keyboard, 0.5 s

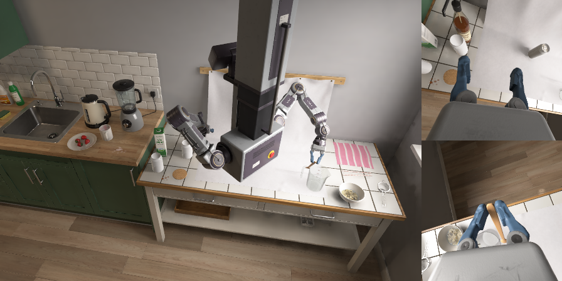R 581 1113 1138, -24 70 -67, -96 -8 27, 12. L -37 1053 1347, 10 67 74, 99 0 -13, 72. Base. Camera 2236, 0 64 76, 100 0 0

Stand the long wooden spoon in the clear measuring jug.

R> d52 r26 w34 k16 e6 j3 x4
